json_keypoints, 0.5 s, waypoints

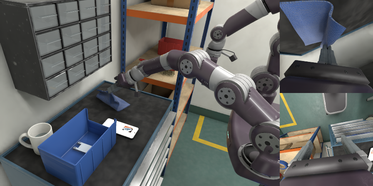R 291 -200 178, 0 0 -100, 0 100 0, 94. L 722 -6 81, 73 19 -65, 25 82 51, 3. Camera 257 717 604, 33 -78 -53, -91 -42 6
{"right": {"points": [291.5, -199.8, 297.8, 291.4, -257.3, 178.0, 291.4, -143.3, 177.5]}, "left": {"points": [633.8, -28.0, 159.2, 724.5, 4.0, 86.6, 718.8, -15.1, 74.7]}}

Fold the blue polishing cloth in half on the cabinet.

{"right": {"points": [291.6, -200.7, 297.5, 291.5, -258.2, 177.7, 291.5, -144.2, 177.3]}, "left": {"points": [613.3, -78.9, 114.1, 707.9, -35.7, 53.2, 703.0, -51.6, 38.4]}}
